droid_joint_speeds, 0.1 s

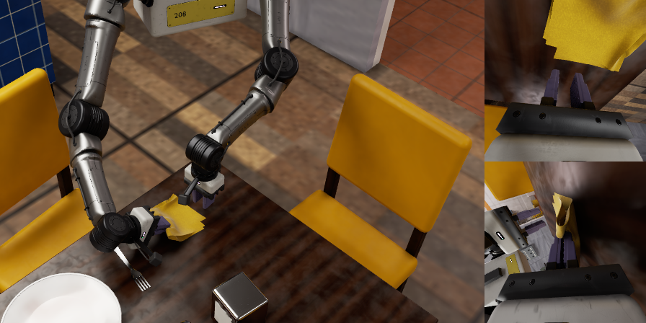R joints 45 31 -32 45 100 -102 -17, 564 -303 792, -26 83 -50, 15 -48 -87, 2. L joints 67 -15 -87 48 68 -82 1, 530 -173 799, 0 0 -100, -89 -45 0, 23. Torso joints 307. Base. Camera 1572 -628 2103, -62 33 -71, 42 90 6

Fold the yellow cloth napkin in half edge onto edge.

[-0.01, 0.00, 0.00, 0.01, 0.00, 0.00, 0.00, 1.00, -0.05, 0.01, 0.04, 0.07, -0.16, -0.06, 0.93, 0.33, 0.000, 0.000, 0.000, 0.00]
